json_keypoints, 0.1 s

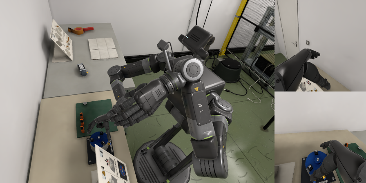R 517 -57 943, 35 37 -86, 74 -68 1, 96, tips 15 -12 123, 24 106 124, 7 105 125, -10 40 66, -22 39 60. L 498 189 1419, 60 -48 -64, -73 -66 -20, 96, tips 15 12 123, 21 -106 124, 4 -106 125, -13 -107 122, -28 -104 102. Base. Camera 653 534 1818, -38 -63 -67, -89 46 7
{"right": {"points": [474.9, -101.6, 1046.1, 474.2, -17.5, 942.7, 559.7, -95.8, 943.4], "thumb": [14.9, -11.9, 123.1], "index": [23.9, 105.8, 124.3], "middle": [6.5, 105.4, 125.2], "ring": [-9.6, 40.4, 65.7], "little": [-21.6, 39.2, 59.9]}, "left": {"points": [425.4, 246.2, 1496.0, 455.8, 150.9, 1407.9, 540.1, 227.2, 1430.8], "thumb": [15.0, 12.0, 123.1], "index": [21.1, -105.6, 124.2], "middle": [4.0, -106.2, 125.3], "ring": [-12.6, -106.9, 121.5], "little": [-28.2, -104.4, 102.2]}, "base": [0.0, 0.0, 0.000]}

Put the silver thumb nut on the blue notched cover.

{"right": {"points": [478.7, -107.0, 1053.0, 475.3, -27.1, 948.6, 558.5, -95.7, 949.0], "thumb": [14.9, -2.0, 124.1], "index": [23.9, 97.8, 125.3], "middle": [6.5, 96.3, 125.3], "ring": [-9.6, 40.5, 65.6], "little": [-21.5, 39.2, 60.0]}, "left": {"points": [425.5, 246.0, 1495.9, 455.9, 150.9, 1407.7, 540.2, 227.1, 1430.8]}, "base": [-0.2, -0.1, 0.000]}
